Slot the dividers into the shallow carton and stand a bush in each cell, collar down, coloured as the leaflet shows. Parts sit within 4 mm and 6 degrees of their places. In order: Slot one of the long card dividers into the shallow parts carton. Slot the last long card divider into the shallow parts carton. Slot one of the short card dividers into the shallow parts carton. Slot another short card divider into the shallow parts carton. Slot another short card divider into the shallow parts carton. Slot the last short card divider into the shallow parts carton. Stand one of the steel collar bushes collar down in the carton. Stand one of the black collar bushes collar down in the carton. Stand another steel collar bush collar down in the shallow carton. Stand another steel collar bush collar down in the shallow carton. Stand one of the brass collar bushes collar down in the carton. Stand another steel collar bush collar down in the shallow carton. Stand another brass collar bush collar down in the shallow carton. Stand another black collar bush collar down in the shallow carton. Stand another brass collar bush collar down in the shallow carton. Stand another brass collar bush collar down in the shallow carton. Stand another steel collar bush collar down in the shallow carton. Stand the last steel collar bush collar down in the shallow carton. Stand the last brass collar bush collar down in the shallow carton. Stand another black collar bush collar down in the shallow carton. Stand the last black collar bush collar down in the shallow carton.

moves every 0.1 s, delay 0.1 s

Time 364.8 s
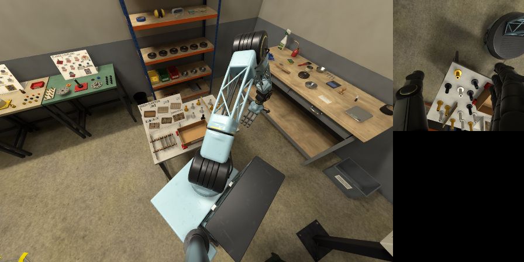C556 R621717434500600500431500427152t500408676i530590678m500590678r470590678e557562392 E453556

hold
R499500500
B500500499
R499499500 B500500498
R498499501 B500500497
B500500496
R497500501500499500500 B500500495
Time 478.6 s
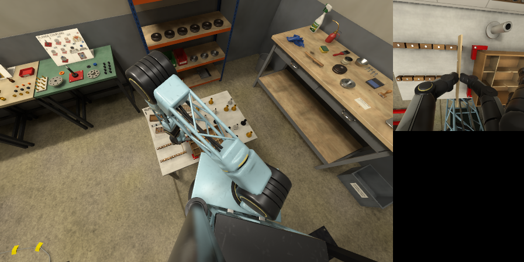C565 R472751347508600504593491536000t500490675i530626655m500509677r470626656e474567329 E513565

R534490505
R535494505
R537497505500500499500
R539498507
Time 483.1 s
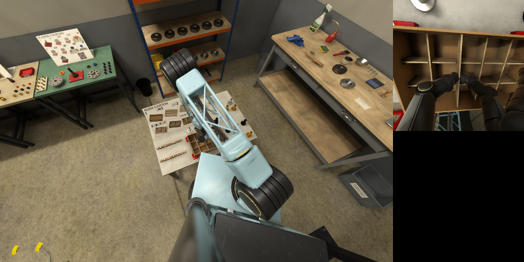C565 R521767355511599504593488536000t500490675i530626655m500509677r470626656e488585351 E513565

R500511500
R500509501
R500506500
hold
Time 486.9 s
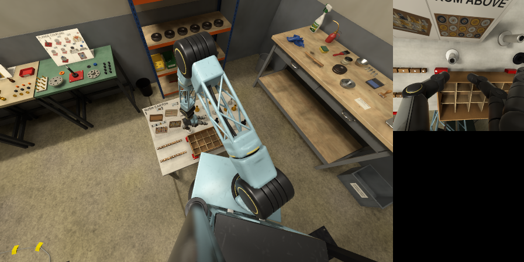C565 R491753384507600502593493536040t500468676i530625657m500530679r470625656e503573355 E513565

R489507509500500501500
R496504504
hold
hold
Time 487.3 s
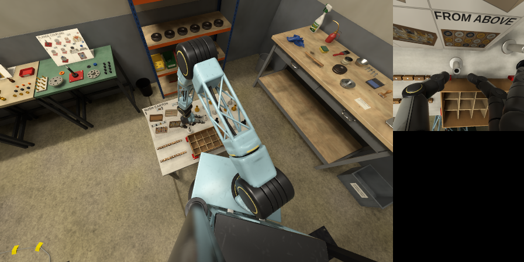C565 R488755386506600502593493536040t500468676i530625657m500530679r470625656e503576357 E513565

hold
hold
R500499500
hold
Re502500499
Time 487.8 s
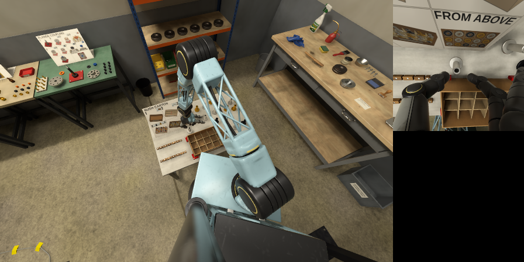C565 R488755386506600502593493536040t500468676i530625657m500530679r470625656e503575357 E513565

Re503501498
Re503501497
Re503500497
Re504501497
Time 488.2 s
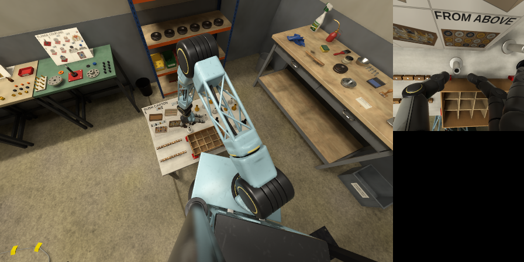C565 R488751386506600502593493536040t500468676i530625657m500530679r470625656e504572356 E513565

Re505501497
Re505501496
R500499500e506502495
Re507502495
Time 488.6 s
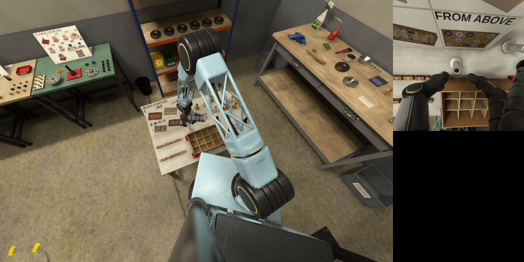C565 R488746386506600502593493536040t500468676i530625657m500530679r470625656e506568354 E513565

Re507502494
Re508503494
Re509504494
Re509504493
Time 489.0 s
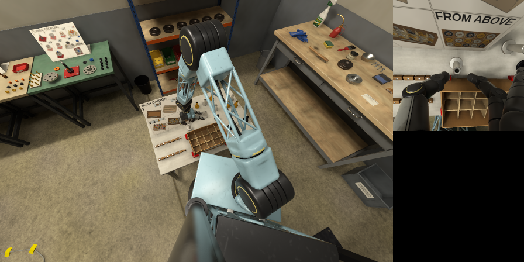C565 R488737386506600502593493536040t500468676i530625657m500530679r470625656e509560351 E513565

Re509504492
Re509505492
Re509505492
Re509505492
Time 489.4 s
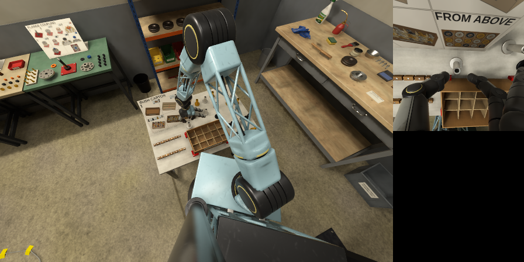C565 R488728386506600502593493536040t500468676i530625657m500530679r470625656e513553347 E513565

Re509505492
Re509505492
Re509506492
Re509506492
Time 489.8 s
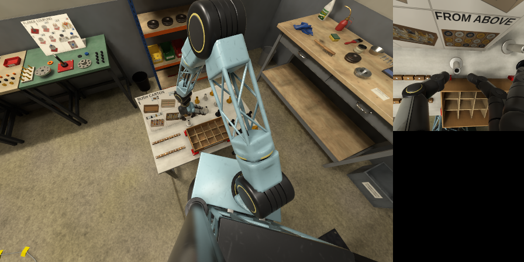C565 R488719386506600502593493536040t500468676i530625657m500530679r470625656e516546344 E513565

Re509507492
Re509507491
Re509508491
R500500500e509507491
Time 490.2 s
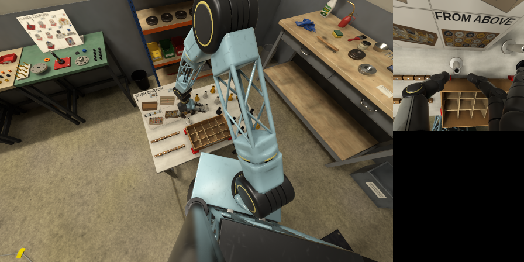C565 R488710386506600502593493536040t500468676i530625657m500530679r470625656e520540340 E513565

Re509508491
Re509508490
Re508508491
R500500500e507507493
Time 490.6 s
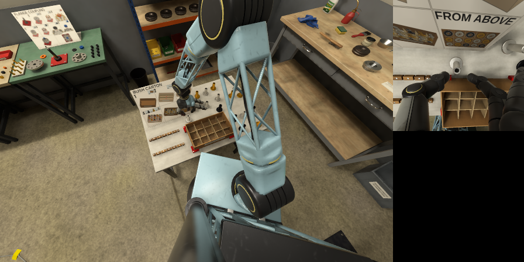C565 R488700386506600502593493536040t500468676i530625657m500530679r470625656e524534336 E513565

Re505506494
Re504505495
Re504504496
Re503504497
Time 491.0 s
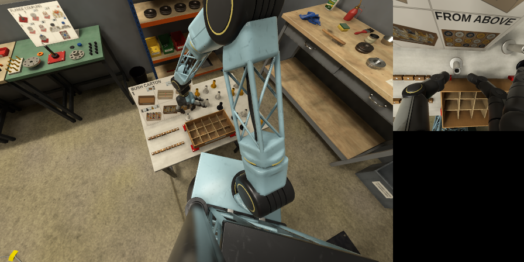C565 R488695386506600502593493536040t500468676i530625657m500530679r470625656e525531333 E513565

hold
R500501500e502502498
Re502502498
hold
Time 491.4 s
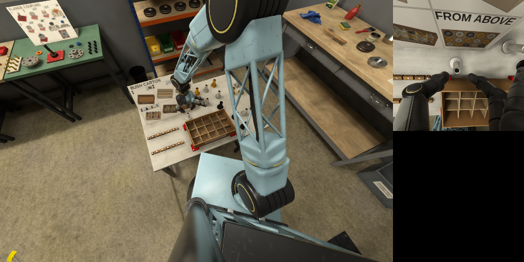C565 R488693386506600502593493536040t500468676i530625657m500530679r470625656e526530332 E513565

hold
hold
hold
R501507499
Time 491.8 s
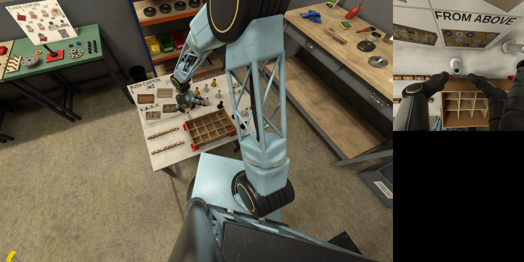C565 R488692386506600502593493536040t500468676i530625657m500530679r470625656e526529332 E513565

R501514499
R501520500500500501500
R501521500
R501517499
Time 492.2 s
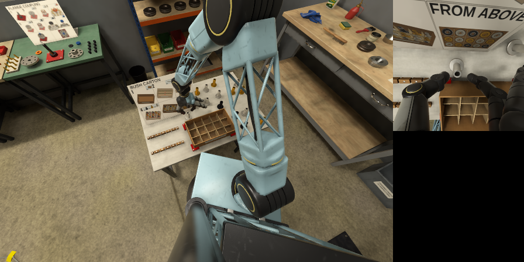C565 R489700386506600502593494536040t500468676i530625657m500530679r470625656e524533336 E513565

R500512499
hold
hold
hold
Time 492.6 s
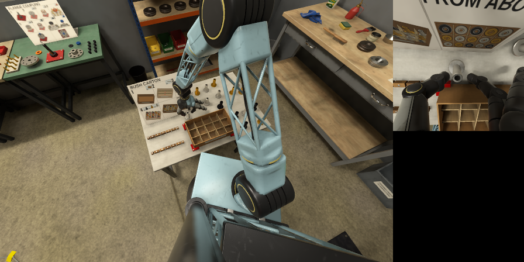C565 R489703386505600502593494536040t500468676i530625657m500530679r470625656e523535337 E513565

R500500500
Rt500502500m500497500
Rt500506500m500494500
Rt500509500m500490500
Rt500510500m500494500
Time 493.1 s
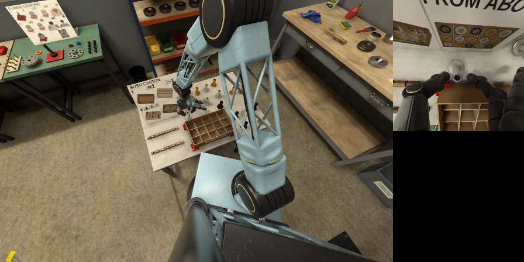C565 R489703386505600502593494536033t500471676i530625657m500527679r470625656e523535337 E513565

Rt500505500m500494500
Rt500502499m500496498r500499501
Rt500506497i500497502m500488495r500495504
Rt500511495i500494506m500480492r500493506
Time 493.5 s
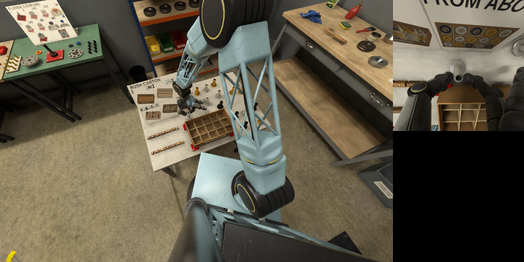C565 R489703386505600502593494536021t500476676i530625657m500521678r470625657e523535337 E513565

Rt500516493i500490508m500476489r500493506
Rt500517493i500491507m500475489r500492506
Rt500518493i500492506m500474489r500492506
Ri500492505r500492506
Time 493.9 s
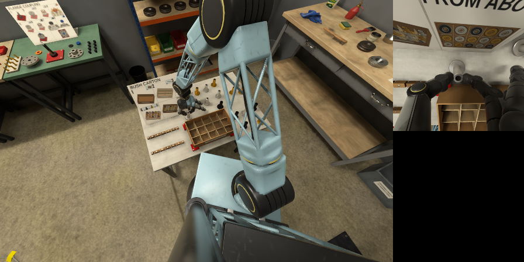C565 R489703386505600502593494536018t500478675i530614666m500519677r470616664e523535337 E513565

Ri500493504r500492505
Ri500494503r500492505
Ri500493504m500474488r500492505
Ri500492504r500492505
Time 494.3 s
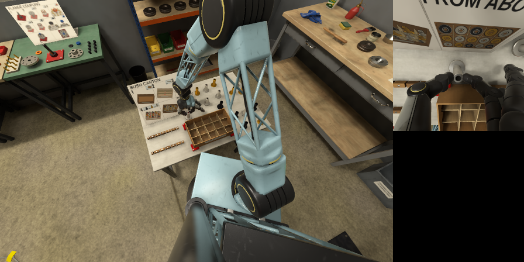C565 R489703386505600502593494536017t500478675i530605671m500519677r470606670e523535337 E513565

Ri500493504r500492504
hold
Ri500496502
Rr500497501
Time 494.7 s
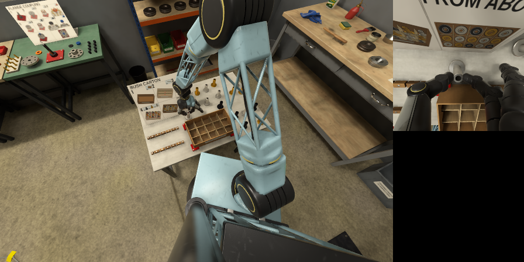C565 R489703386505600502593494536017t500478675i530597676m500519677r470597675e523535337 E513565

hold
R500498500
hold
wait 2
Ri500511494r500512494
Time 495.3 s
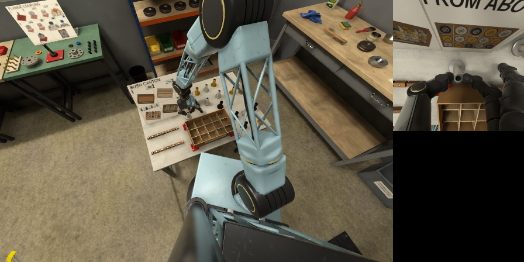C565 R489703386505600502593494536017t500478675i530596676m500519677r470595676e523535337 E513565

hold
Ri500511494r500511494
Ri500511493r500511493
Ri500511493r500511493
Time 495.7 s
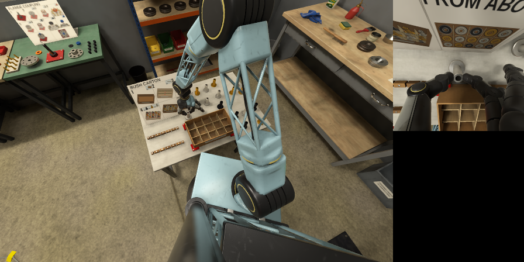C565 R489703386505600502593494536017t500478675i530608669m500519677r470608669e523535337 E513565

Ri500511492r500511492
Ri500510492r500510492
Ri500509492r500509492
hold
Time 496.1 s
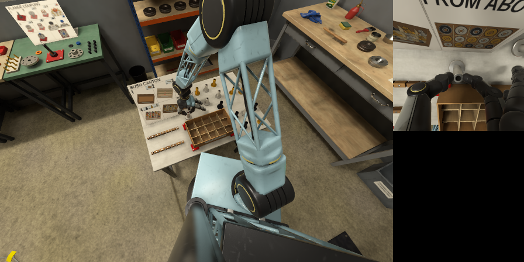C565 R489703386505600502593494536017t500478675i530621660m500519677r470621660e523535337 E513565

hold
R500489499
R499479499
R500469499
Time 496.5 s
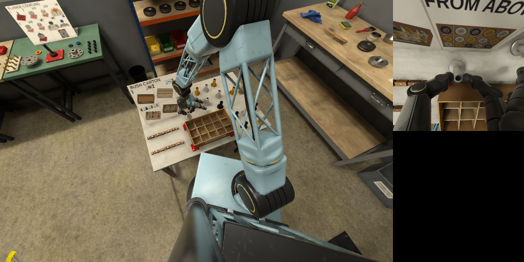C565 R488699386505600502593494536017t500478675i530624657m500519677r470625656e524532335 E513565

R501464499
R502462499
R504465497
R512475489
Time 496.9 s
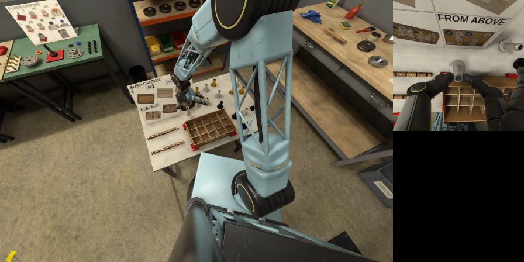C565 R489684385505600503593494536017t500478675i530624657m500519677r470625656e529524327 E513565

R521485480e516483483
R527493475e516485485
R529498474e514487486
R528501474e512489486
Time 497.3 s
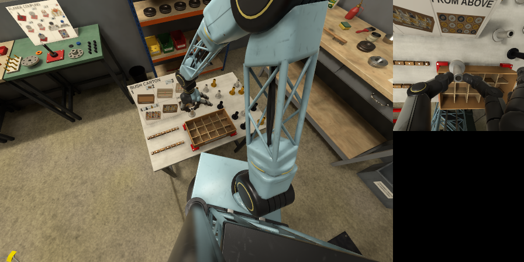C565 R499680375505600502593494536017t500478675i530624657m500519677r470625656e536517319 E513565

R526501476e510491487
R520502482e506495492
R512504490e503498497
R505503495e500501501
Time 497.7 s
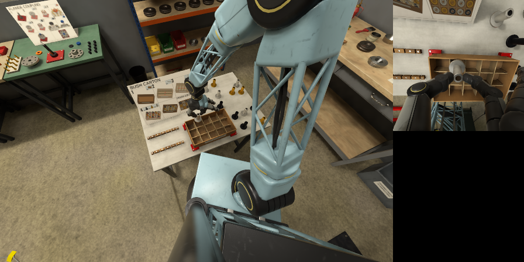C565 R508682368505600502593494536017t500478675i530624657m500519677r470625656e539514315 E513565

Re500501501
R500499500500500499500
hold
hold
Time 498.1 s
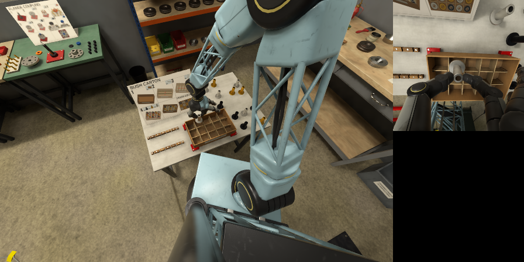C565 R508682367506600502593494536017t500478675i530624657m500519677r470625656e538515316 E513565

hold
hold
R500507499
R500516498
R499525499
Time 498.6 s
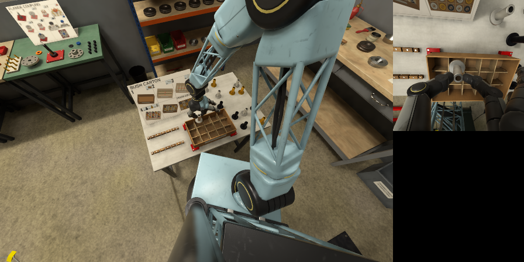C565 R508685367506600502593494536017t500478675i530624657m500519677r470625656e537516318 E513565

R499529500
R500531501
R501530501
R501523501
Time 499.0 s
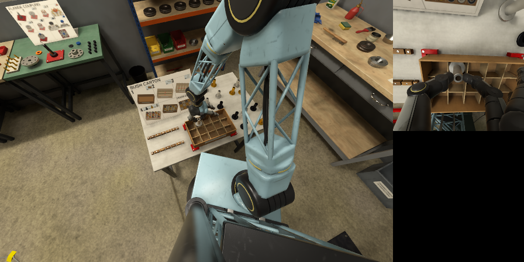C565 R508697367506600502593494536017t500478675i530624657m500519677r470625656e530524327 E513565

R500514500
R500505499
hold
hold
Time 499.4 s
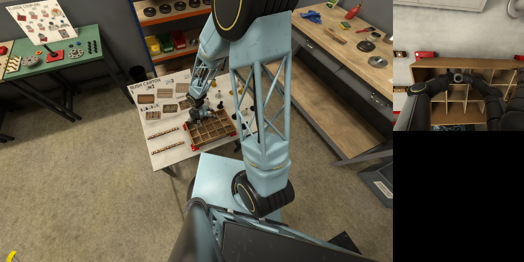C565 R508703367506600502593494536017t500478675i530624657m500519677r470625656e528527330 E513565

hold
R500501500t500509497m500486495
Rt500501500m500499500
Rt500499500m500501500
Rt500499500
Rt500499500
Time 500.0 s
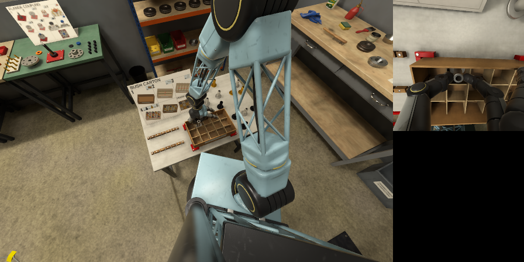C565 R508703367506600502593494536021t500477675i530624657m500521678r470625656e528527329 E513565

Rt500499500m500500499
Rt500496500m500503500
Rt500495500m500504500
hold
Rt500498500m500503500
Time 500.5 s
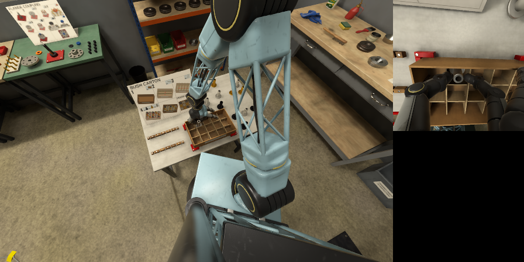C565 R508703367506600502593494536029t500472675i530624657m500524677r470625656e528527330 E513565

hold
Rm500502500
hold
Rt500499501m500501501
hold
R500494499
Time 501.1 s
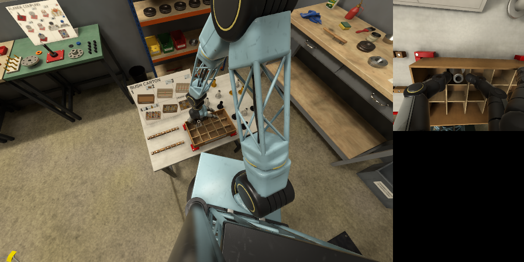C565 R508703367506600502593494536033t500471676i530624657m500527678r470625656e528527330 E513565

R500483499
R503473503e521484486
R509468509e527483485
R517472517
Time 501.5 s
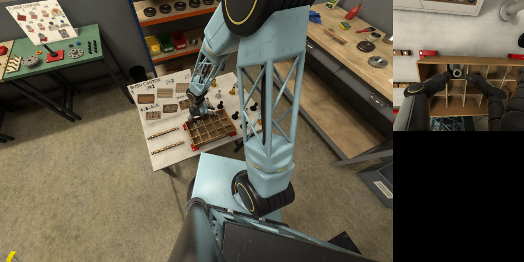C565 R510693369506600503593493536033t500470676i530624657m500527678r470625656e535520324 E513565

R523481525
R528490531
R531496533
R532498531
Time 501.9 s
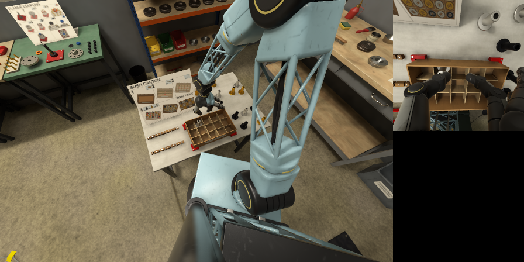C565 R521687381506600502593494536033t500470676i530624657m500527678r470625656e545520325 E513565

R531497531
R530497531
R530499529e522507512
R531501529e522508513
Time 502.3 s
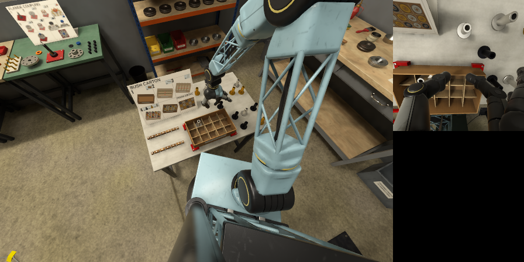C565 R534686394506600502593494536033t500471676i530624657m500527678r470625656e554522330 E513565

R532502529
R532505530
R532508531
R527510526
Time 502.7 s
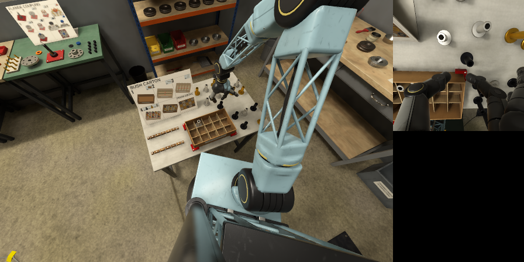C565 R548688407506600502593494536033t500471676i530624657m500527678r470625656e562528337 E513565

R517511516
R507509507
hold
R501501500
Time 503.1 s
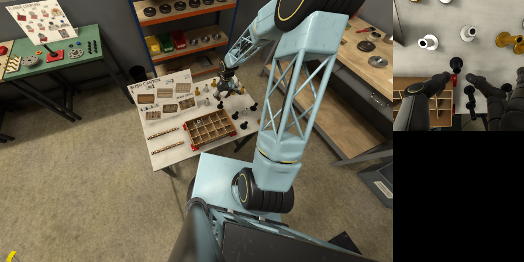C565 R553692411506600502593494536033t500471676i530624657m500527678r470625656e564531341 E513565

hold
hold
hold
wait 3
R499507499t500497500m500503500
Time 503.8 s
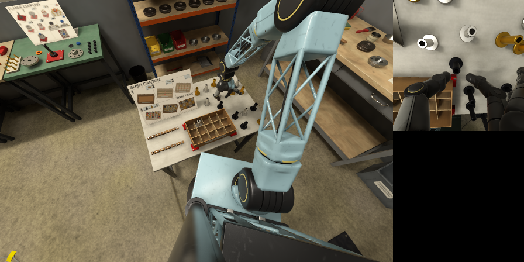C565 R553692411506600502593494536033t500471676i530624657m500527678r470625656e564531341 E513565

R499515498m500504500
R500522498
R501524498
R501520497
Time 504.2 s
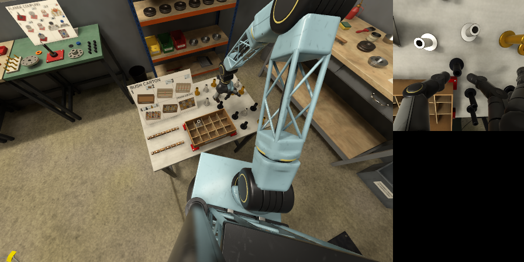C565 R553699410506600502593494536039t500468676i530624657m500530678r470625656e563536345 E513565

R500513498
hold
hold
R501500500
